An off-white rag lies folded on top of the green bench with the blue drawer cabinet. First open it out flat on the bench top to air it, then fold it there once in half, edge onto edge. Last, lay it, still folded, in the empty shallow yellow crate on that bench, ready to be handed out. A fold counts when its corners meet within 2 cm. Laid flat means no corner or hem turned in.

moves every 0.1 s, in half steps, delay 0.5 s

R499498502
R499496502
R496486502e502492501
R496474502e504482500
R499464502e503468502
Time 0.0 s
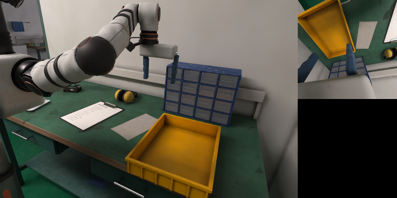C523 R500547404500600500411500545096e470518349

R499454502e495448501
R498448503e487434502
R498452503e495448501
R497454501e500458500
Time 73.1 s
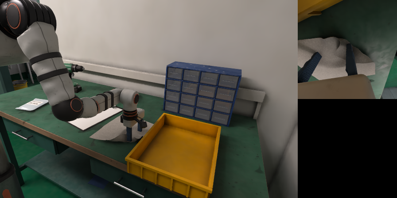C523 R482626417499600498454498411087e440560366

hold
hold
hold
hold
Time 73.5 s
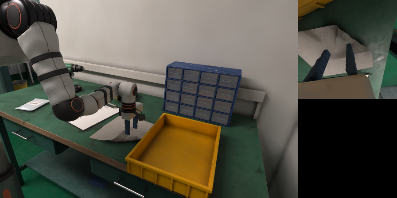C523 R479619420499600498454498411050e440561366

R500512504501480498503
R501524505503462499500
R501528503503472499500
R502528501
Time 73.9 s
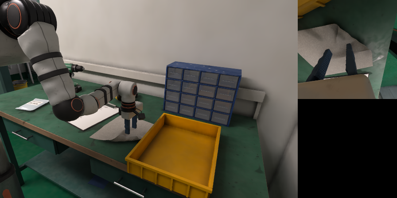C523 R480619420499600498454497411050e440560366

R500524500
R499518502500500500500
R499510502
hold
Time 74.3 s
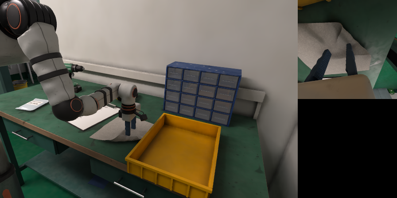C523 R480623420500600499471499404053e439561368

hold
hold
hold
R497502501
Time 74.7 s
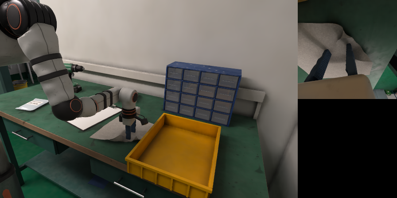C523 R480628420499600499471499404053e438562369

hold
hold
hold
R499502502500500500488
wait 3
R497502501500500500490
hold
hold
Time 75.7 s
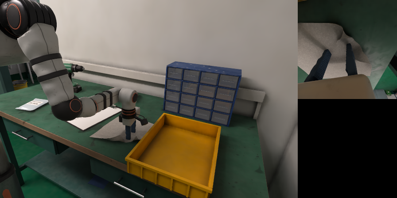C523 R480628420500600499471499404052e438562369

hold
hold
hold
R499502502500500500489
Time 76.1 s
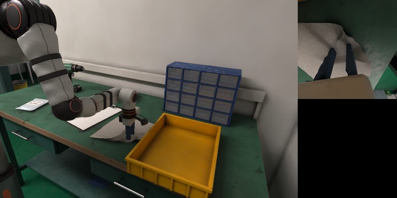C523 R480628420500600499471499404031e438562369

hold
hold
hold
R499502502500500500490
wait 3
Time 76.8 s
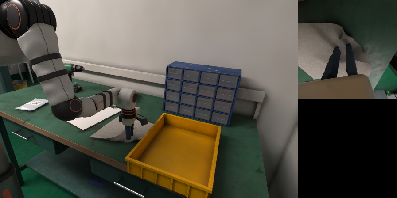C523 R480628420500600499471499404020e438562369

R498502499500500500490
hold
R499502502
hold
hold
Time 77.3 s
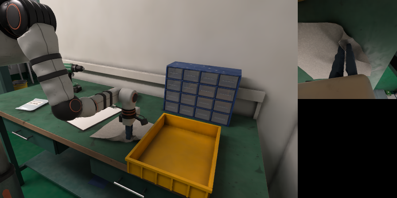C523 R480628421500600499471499404010e438562369

hold
hold
hold
hold
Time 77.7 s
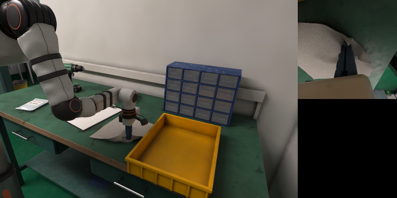C523 R480628420500600499471499404002e438562369

R502476501500504500500
R507450504500510500500
R512436512500518500500
R519430519500526500500
R530436532500530500500
R539446544500530500500
R543464556500522500500
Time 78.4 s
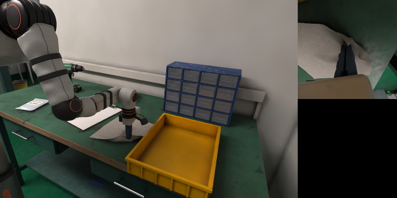C523 R481624421500600499469499405002e440561368

R540478557501514498500
R524490538
R506496513501502498500
hold
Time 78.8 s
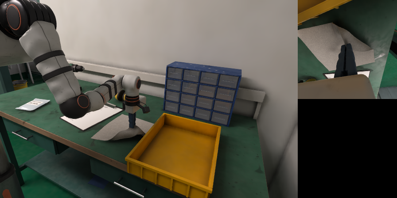C523 R487609427500600500449500414002e448559373

hold
hold
hold
hold
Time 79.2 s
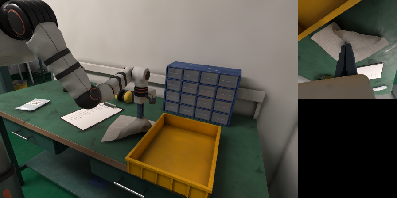C523 R493606435500600500443500418002e449558384

hold
hold
R512494523500506500500
R526492546498512499500
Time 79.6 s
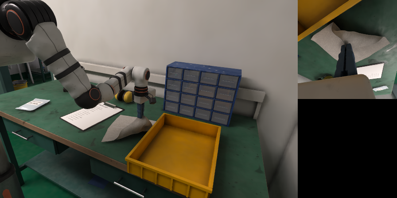C523 R493606435500600500443500418002e449558383

R532496555499516497500
R532502552499520497500
R531508542501520498500
R530512535502516497500
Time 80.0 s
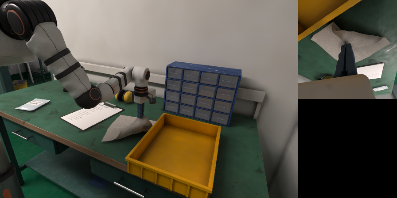C523 R494606437499600500442500419002e450558386

R527516528502510497500
R523514523
R512508514499502497500
hold
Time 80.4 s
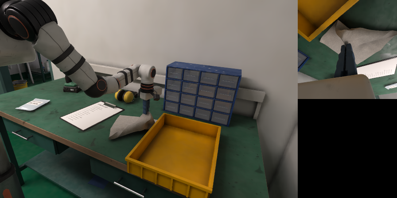C523 R501607448499600499431499427002e452553402

hold
hold
hold
hold
